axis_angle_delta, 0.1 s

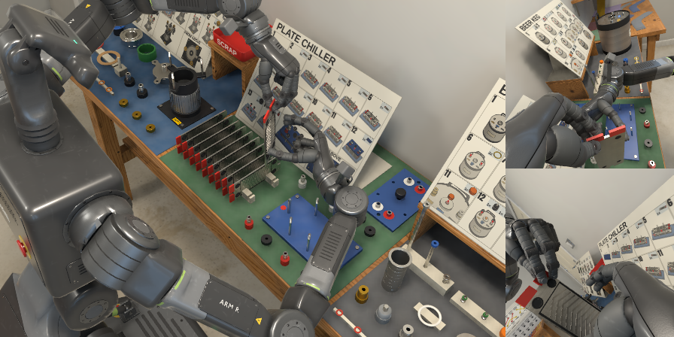R 482 -93 229, -48 88 2, 87 47 16, 77, tips 15 1 124, 24 93 125, 7 92 125, -10 40 66, -22 39 60. L 477 -69 311, -26 -16 -95, -52 86 0, 0, tips 15 -39 125, 24 -53 126, 6 -53 126, -10 -43 56, -22 -41 51. Base. Camera -105 -747 1103, 41 53 -75, 79 -61 0

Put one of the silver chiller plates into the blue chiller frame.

right position: 0.0 0.0 0.0; rotation: -0.73 -0.68 -0.02 0.2; gripper: 7.7; thumb: 0.0 0.0 0.0; index: 0.0 0.0 0.0; middle: 0.0 0.0 0.0; ring: 0.0 -0.1 0.0; little: 0.0 0.0 0.0
left position: 0.0 0.0 0.1; rotation: -0.25 0.67 -0.70 0.1; thumb: 0.2 -1.5 -0.5; index: -0.2 0.8 -0.3; middle: 0.0 0.7 -0.3; ring: 0.0 0.1 0.0; little: 0.0 0.0 0.0
base: 0.0 0.0 0.0
